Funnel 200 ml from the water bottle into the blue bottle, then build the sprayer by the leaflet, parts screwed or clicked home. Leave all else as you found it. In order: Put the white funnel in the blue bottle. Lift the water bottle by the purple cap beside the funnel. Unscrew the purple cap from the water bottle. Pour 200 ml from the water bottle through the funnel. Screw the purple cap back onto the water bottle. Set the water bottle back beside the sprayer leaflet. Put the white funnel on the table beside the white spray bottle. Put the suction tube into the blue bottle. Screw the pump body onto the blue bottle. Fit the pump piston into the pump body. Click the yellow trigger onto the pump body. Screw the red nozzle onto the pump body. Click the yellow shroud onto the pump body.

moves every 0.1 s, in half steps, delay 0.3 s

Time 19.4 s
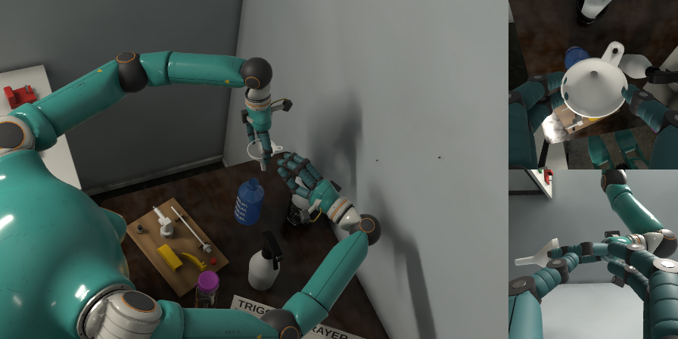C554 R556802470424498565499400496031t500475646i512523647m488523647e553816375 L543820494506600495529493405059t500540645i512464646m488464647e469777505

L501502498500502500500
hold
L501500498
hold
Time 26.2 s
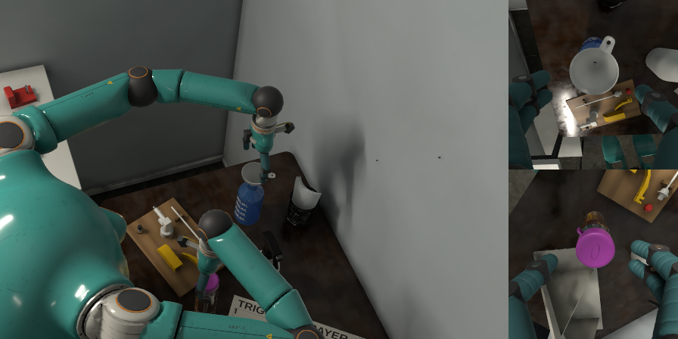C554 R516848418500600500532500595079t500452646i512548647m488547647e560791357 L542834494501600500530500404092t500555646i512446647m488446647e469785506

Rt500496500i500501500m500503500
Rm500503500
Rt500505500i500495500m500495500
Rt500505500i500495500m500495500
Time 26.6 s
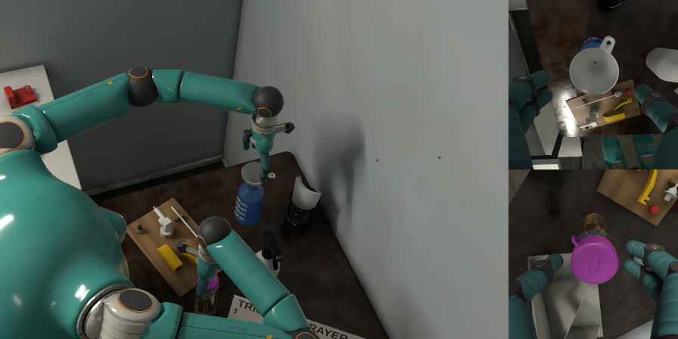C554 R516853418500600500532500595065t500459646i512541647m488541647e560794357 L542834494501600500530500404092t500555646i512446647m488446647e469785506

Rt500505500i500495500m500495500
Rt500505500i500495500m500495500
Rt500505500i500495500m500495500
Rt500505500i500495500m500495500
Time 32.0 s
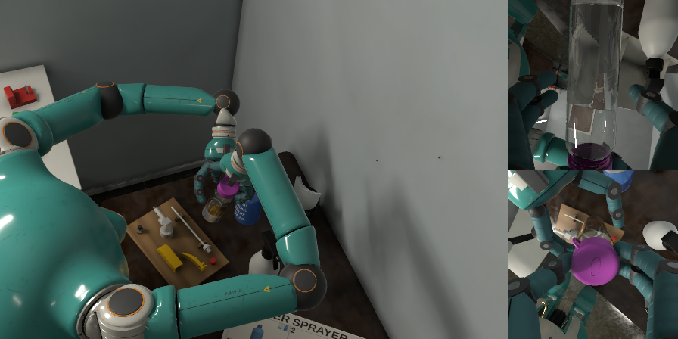C554 R524817463485597520589522460041t500471645i512529646m488530646e558774382 L521838468503556417598514512079t500548646i512453647m488453647e445815519

Lt500497500i500505500m500505500
Lt500497500i500505500m500505500
Lt500496500i500505500m500505500
Lt500495500i500505500m500505500
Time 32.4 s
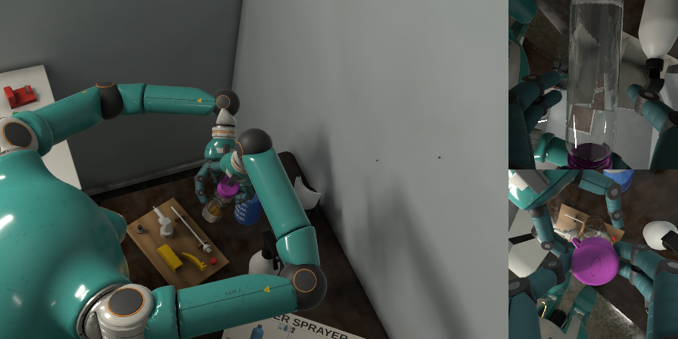C554 R524817463485597520589522460041t500471645i512529646m488530646e558774382 L521838468502556417598514512071t500546646i512458647m488458647e445815519

Lt500495500i500505500m500505500
Lt500495500i500505500m500505500
Lt500495500i500505500m500505500
Lt500495500i500501500m500505500
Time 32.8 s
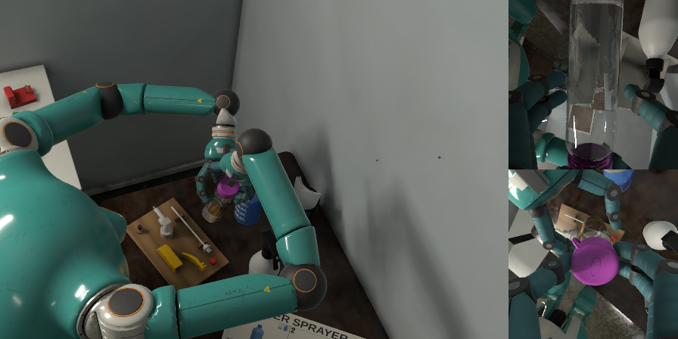C554 R524817463485597520589522460041t500471645i512529646m488530646e558774382 L521838468502556417598514512060t500541646i512464647m488464647e445815519

Lt500495500m500506500
Lt500492499i500507499m500506499
Lt500480495i500518496m500516496
Lt500469489i500526492m500525492
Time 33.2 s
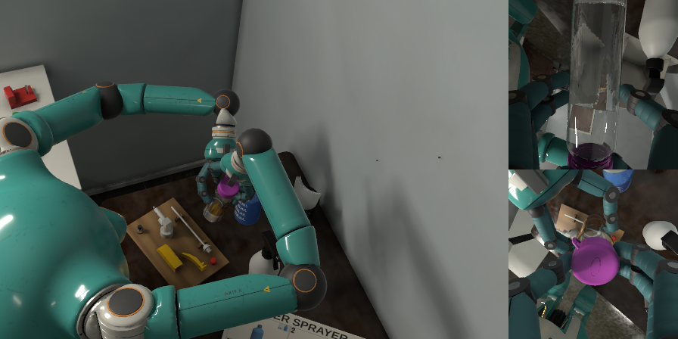C554 R524817463485597520589522460041t500471645i512529646m488530646e558774382 L521838468502556417598514512052t500536646i512467647m488468647e445815519

Lt500468488i500526492m500526492
Lt500467488i500527492m500527492
Lm500527491
hold
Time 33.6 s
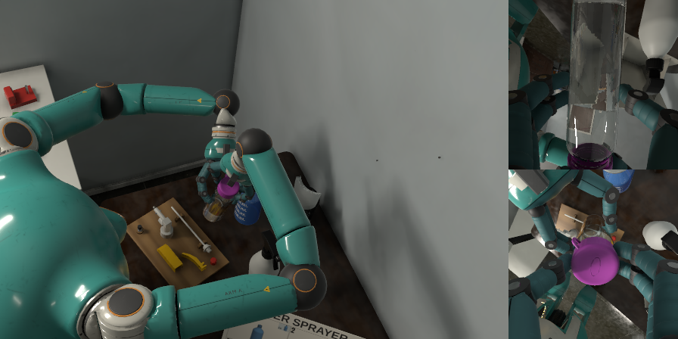C554 R524817463485597520589522461041t500471645i512529646m488530646e558774383 L521838468502556417598514512048t500534645i512469646m488469647e445815519

hold
R500498500502486500500
R500498498505470495500
R500498498506464492500
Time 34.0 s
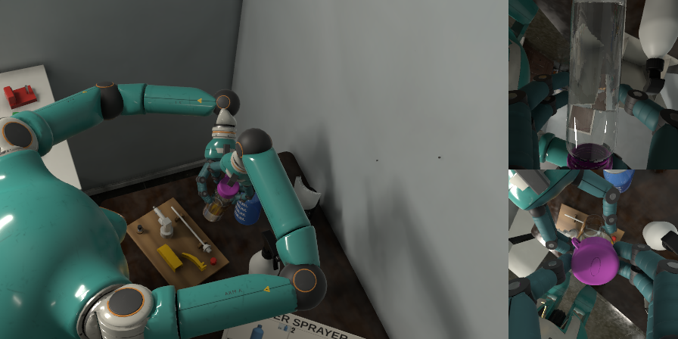C554 R524817463485597520589522461041t500471645i512529646m488530646e558774383 L521838468502556417598514512047t500533645i512469646m488470647e445815518

R500498500506464492500
R500498500507462494500 Lt500469489i500529491
R502498500506458492500
R501498498509436488500
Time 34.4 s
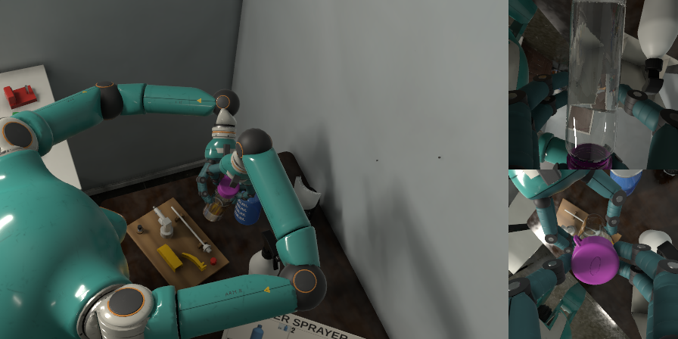C554 R524817463485597520596519480041t500471645i512529646m488529646e558775383 L521838468503556417598514513047t500532645i512468647m488469647e445815519

R501496498514412482500
R501496498516400480500 L498500500498504499500
R501498498516400480500e500502500
R502498500516402480500
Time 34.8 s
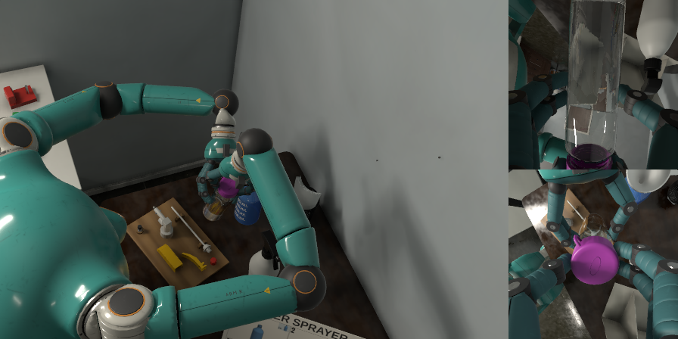C554 R524817463484597520597511521041t500471645i512529646m488529646e558777383 L521838468504556417598514514047t500532645i512468647m488469647e445815519

R504496499516402480500 L498500500500502500500
R504498499516400480500
R504498499516402480500
R504498499516402480500
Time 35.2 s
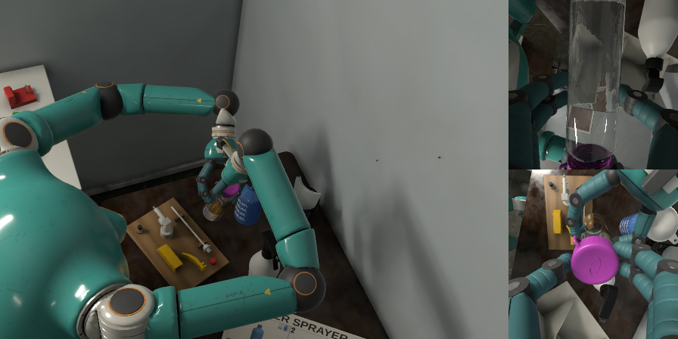C554 R524816463485597520557492582041t500471645i512529646m488530646e558778383 L521838468503556417598514513047t500533645i512468647m488470647e445815518

R504498499516402480500e502502500
R504498499516402480500
R504496499518402479500
R504494501518402479500
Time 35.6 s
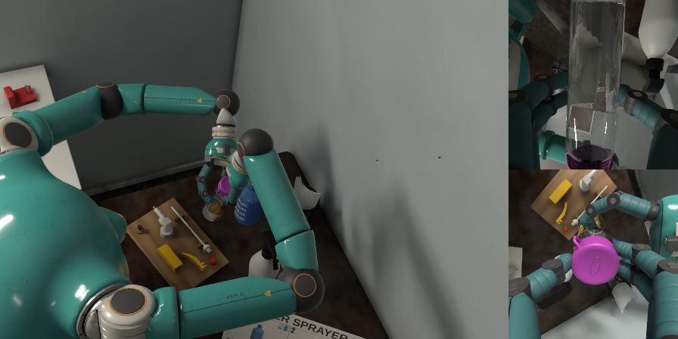C554 R524816463484597519484478596041t500471645i512529647m488530646e558780384 L521838468502556417598514512047t500533645i512468647m488470647e445815519

R502496501516402480500
R502498501516402480500
R502498501516402480500e498500500
R502496500516404480500
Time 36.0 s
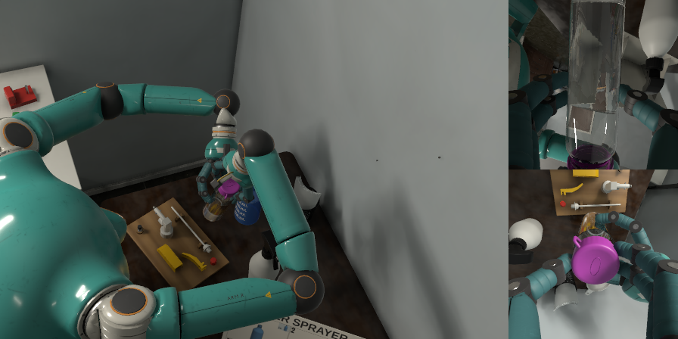C554 R525816463484597520421476556041t500471645i512529647m488530646e558782384 L521838468502556417598514512047t500533645i512468647m488470647e445815519

R500496500516404480500
R500500500516402480500
R500496502518402479500 L500500500
R500496502518402479500
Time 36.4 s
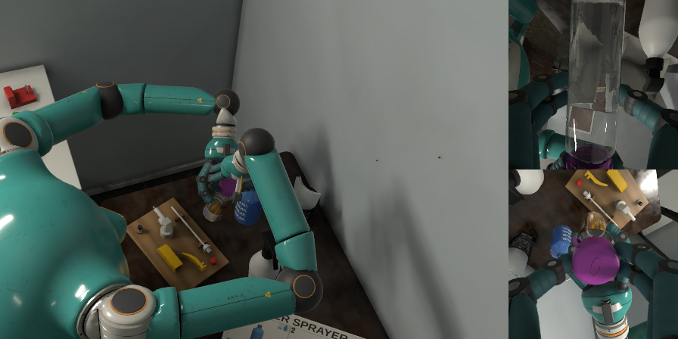C554 R525816463484597520402487485041t500471645i512529646m488530646e558783385 L521838468502556417598514512047t500533645i512468647m488470647e445815518

R500496500516408480500
R500498500509444488500
R500500500503480495500t500524492i500480494m500480494
Rt500508498i500493499m500493499
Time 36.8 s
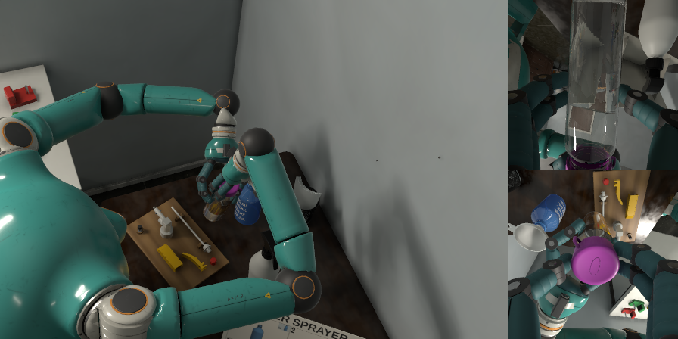C554 R525816463484597520437506422041t500471645i512529646m488530646e558785385 L521838468503556417598514512047t500533645i512468647m488470647e445815518

R500498500t500499500i500501500m500501500
Rt500498500i500502500m500502500
Rt500498500i500503500m500503500
Rt500497500i500504500m500504500
